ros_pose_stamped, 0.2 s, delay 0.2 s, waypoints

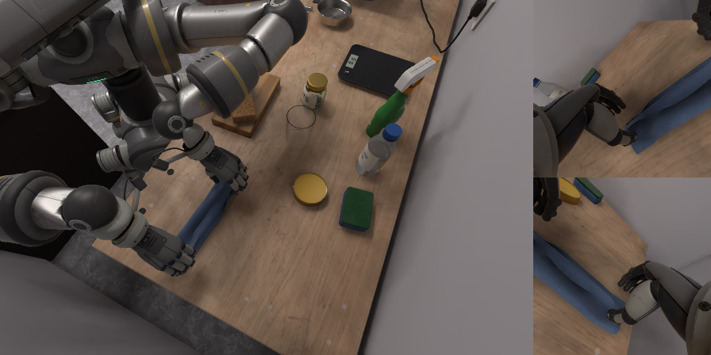R 767 102 48, 1 1 -100, 72 69 1, 42, tips 12 12 104, 18 66 105, 3 67 105, -10 67 102, -24 68 92. L 650 237 43, 0 1 -100, -72 -69 -1, 42, tips 13 -12 105, 18 -67 106, 3 -67 105, -10 -66 102, -23 -65 92. Camera 925 237 632, -40 15 -90, 32 95 1
right_pose: {position: {x: 0.7667, y: 0.1024, z: 0.0480}, orientation: {x: 0.393, y: 0.919, z: 0.005, w: 0.002}}
right_gripper: {position: 0.0421}
right_thumb: {thumb_x: 0.0125, thumb_y: 0.0119, thumb_z: 0.1041}
right_index: {index_x: 0.0181, index_y: 0.0664, index_z: 0.1052}
right_middle: {middle_x: 0.0033, middle_y: 0.0669, middle_z: 0.1054}
right_ring: {ring_x: -0.0104, ring_y: 0.0667, ring_z: 0.1024}
right_little: {little_x: -0.0235, little_y: 0.0684, little_z: 0.0919}
left_pose: {position: {x: 0.6501, y: 0.2373, z: 0.0428}, orientation: {x: -0.920, y: 0.392, z: 0.000, w: 0.004}}
left_gripper: {position: 0.0420}
left_thumb: {thumb_x: 0.0126, thumb_y: -0.0124, thumb_z: 0.1046}
left_index: {index_x: 0.0175, index_y: -0.0674, index_z: 0.1055}
left_middle: {middle_x: 0.0034, middle_y: -0.0667, middle_z: 0.1054}
left_ring: {ring_x: -0.0105, ring_y: -0.0660, ring_z: 0.1025}
left_little: {little_x: -0.0230, little_y: -0.0651, little_z: 0.0916}

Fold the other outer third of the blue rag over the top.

right_pose: {position: {x: 0.7668, y: 0.1024, z: 0.0482}, orientation: {x: 0.393, y: 0.919, z: 0.005, w: 0.002}}
right_thumb: {thumb_x: 0.0123, thumb_y: 0.0117, thumb_z: 0.1041}
right_index: {index_x: 0.0181, index_y: 0.0666, index_z: 0.1052}
right_middle: {middle_x: 0.0034, middle_y: 0.0670, middle_z: 0.1054}
right_ring: {ring_x: -0.0104, ring_y: 0.0669, ring_z: 0.1024}
right_little: {little_x: -0.0235, little_y: 0.0682, little_z: 0.0919}
left_pose: {position: {x: 0.6479, y: 0.2416, z: 0.0337}, orientation: {x: -0.920, y: 0.393, z: 0.000, w: 0.004}}
left_gripper: {position: 0.0284}
left_thumb: {thumb_x: 0.0126, thumb_y: -0.0188, thumb_z: 0.1046}
left_index: {index_x: 0.0175, index_y: -0.0596, index_z: 0.1055}
left_middle: {middle_x: 0.0034, middle_y: -0.0597, middle_z: 0.1053}
left_ring: {ring_x: -0.0105, ring_y: -0.0594, ring_z: 0.1025}
left_little: {little_x: -0.0230, little_y: -0.0621, little_z: 0.0916}
